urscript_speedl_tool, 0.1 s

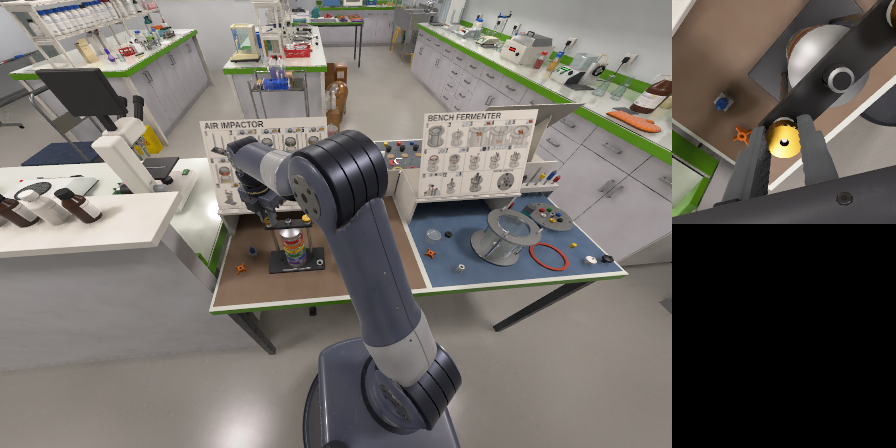R -205 508 458, 0 100 0, 90 0 -43, 24. Base. Head -6 49. Camera 751, 0 75 66, 100 0 0

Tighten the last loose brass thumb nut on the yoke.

speedl(in_tool([0.000, 0.000, 0.000, 0.00, 0.00, 2.06]), a=5)
rq_move(215)
set_base([0.000, 0.000, 0.00])
set_head([0.00, 0.00])
